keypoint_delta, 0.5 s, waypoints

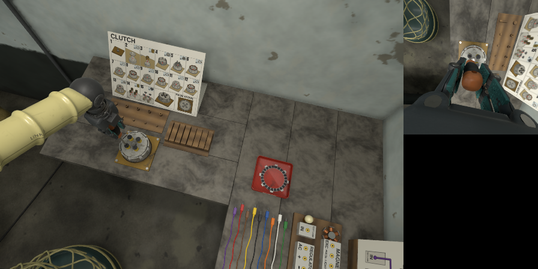R -304 803 379, -2 100 5, 45 -3 89, 31. Base. Camera 1071, 0 91 40, 100 0 0

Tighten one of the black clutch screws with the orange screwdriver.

R503493507525498519466501466 B500500500
